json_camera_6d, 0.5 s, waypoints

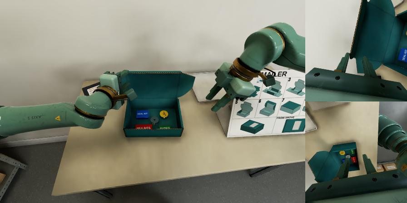R 201 2 470, -31 64 70, 10 76 -64, 40. L -99 -84 521, 28 -53 80, 1 84 55, 40. Base. Head 0 50. Camera 608, 0 -64 -77
{"right": {"position": [0.201, 0.002, 0.470], "rotation": [0.946, 0.124, 0.299, 0.104, 0.758, -0.644], "gripper": 0.040}, "left": {"position": [-0.099, -0.084, 0.521], "rotation": [0.961, 0.147, -0.236, 0.006, 0.838, 0.546], "gripper": 0.040}, "base": [0.000, 0.000, 0.000], "head": [0.001, 0.873]}

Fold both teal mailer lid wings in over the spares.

{"right": {"position": [0.199, -0.057, 0.509], "rotation": [0.916, 0.239, 0.323, 0.047, 0.735, -0.677], "gripper": 0.040}, "left": {"position": [-0.153, -0.119, 0.512], "rotation": [0.942, 0.001, -0.334, 0.009, 1.000, 0.029], "gripper": 0.041}, "base": [0.000, 0.000, 0.000], "head": [0.001, 0.873]}
